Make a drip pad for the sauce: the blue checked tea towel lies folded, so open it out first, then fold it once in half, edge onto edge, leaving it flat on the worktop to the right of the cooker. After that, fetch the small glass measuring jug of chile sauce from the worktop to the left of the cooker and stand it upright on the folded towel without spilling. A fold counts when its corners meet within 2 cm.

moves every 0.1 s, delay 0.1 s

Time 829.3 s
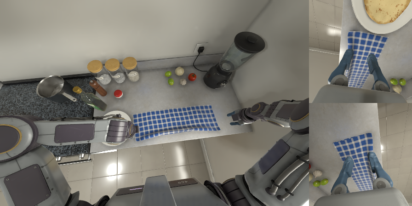C568 R607644285500600502512502401033e574542261 L468644268500600502489498599032e422557255 E493569

hold
R500498501 L500498502
hold
hold
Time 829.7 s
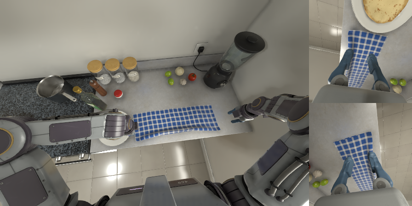C568 R607642286500600500512500401033e573541261 L468642269500600500489500599032e422556255 E493569

hold
R497502500500498500503 L502502500500503500504
R494504499500495500506 L505503500500506500507
R489506498500489500500 L510506500500511500500
R484508497500484500508 L515508500500515500504
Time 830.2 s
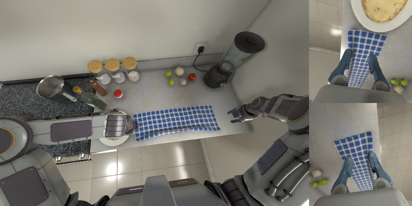C568 R606643286500600500514500401035e573542261 L469642269500600500492500600038e422557255 E493569

R480510496500480500500e483504508 L518511500500519500500
R478512495500479500503 L520512501500521500504
R477513495500478500500 L521512500500522500500
R477513495500478500504 L522512501500523499503
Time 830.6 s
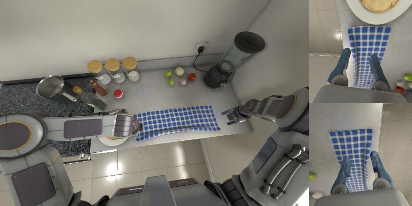C568 R600646285500600500534500406046e568543263 L474646269500600500512500599046e428558258 E493569

R477513496500477500500 L522512500500523499500
R477512495500477500503 L521512500500523499503
R477512495499477500500 L521512500500523500500
R477512495499477500503 L521512500500523500504
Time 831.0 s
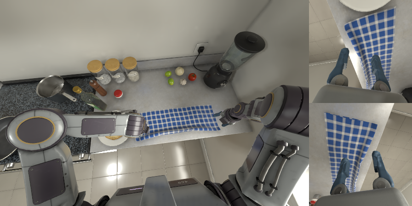C568 R592650283501600500558500419053e562544266 L482650270500600499538500593052e436560261 E493569

R477513495500477500500 L522513501501522500500
R477513495500478501504 L521513501501522499503
R477512495500478501500 L522512501501522499500
R477512496500478500503 L521512500500523499504
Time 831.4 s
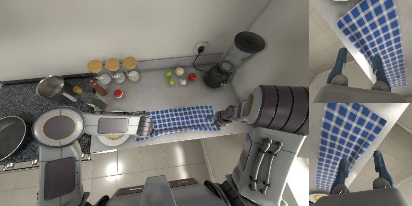C568 R584655281501600500578499437059e557547268 L489654270500600500561500579059e445562263 E493569

R476512496500477500500 L522512500500523500500
R476513495500477500504 L521512500500523500503
R476513495500477501500 L521512501501522500500
R477513495500478500503 L522513500500522499504
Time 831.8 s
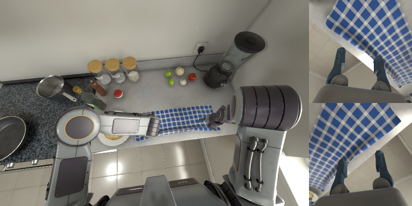C568 R575659280501600500593499463066e550550270 L497659270500600499582500557066e455565263 E493569

R477516494500478500500 L522515499500522499500
R476520493500478500503 L523519498500523499500e523518500
R476527491499478500500 L524526497501522500500e523527501
R477532489499479500500 L525533495501521500500e523536501
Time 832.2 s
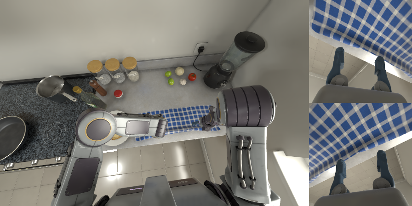C568 R567665278501600500599499489072e543556272 L505665270500600499594500534070e463571263 E493569

R480534488500482501500e494528511 L522535493501518500500e520539500
R484533488500486501500e499527511 L518533492501514499500e514537498
R490528490500491501500 L512528492500509499500e508532500
R495523492 L507523492e504527500
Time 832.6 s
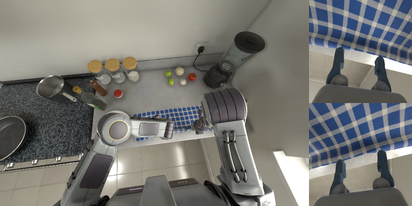C568 R561675274500600499600500508072e541563275 L511675268500600500599500515070e469580263 E493569

R499519492 L503519493e500524500
R500516493 L501516493e499520500
R500513495 L500513495e499518500
R500509497 L500510497e499512499
